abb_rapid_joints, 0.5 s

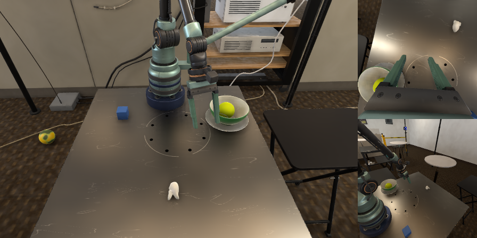R joints -23 -5 145 18 -168, 311 134 122, 34 15 -93, 22 -97 -7, 61. Camera 831 25 570, -77 3 -64, 4 100 0
MoveAbsJ [-23.3,-5.3,145.3,18.3,-168.4], vmax, fine, tool0;
g_MoveTo 61.5;

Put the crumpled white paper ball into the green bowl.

MoveAbsJ [-8.6,13.6,137.1,-2.2,-169.2], vmax, fine, tool0;
g_MoveTo 54.7;
